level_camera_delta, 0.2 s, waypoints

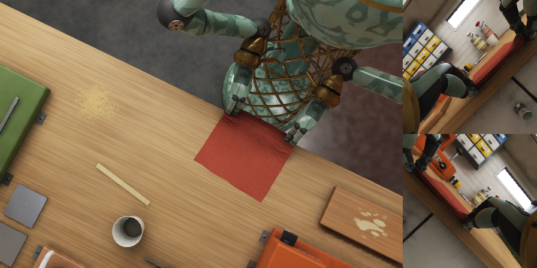R 75 925 164, -20 82 -53, -28 -57 -77, 0, tips 11 35 106, 17 43 106, 2 42 107. L 210 923 96, -31 81 -49, 43 58 69, 0, tips 12 -32 106, 17 -43 106, 4 -42 107. Camera 936, -1 99 11, 100 1 0

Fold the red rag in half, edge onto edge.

R499502500500500500500t503520493i499486494m502492496 L501503500500500499500t502481493i499512495m500510495
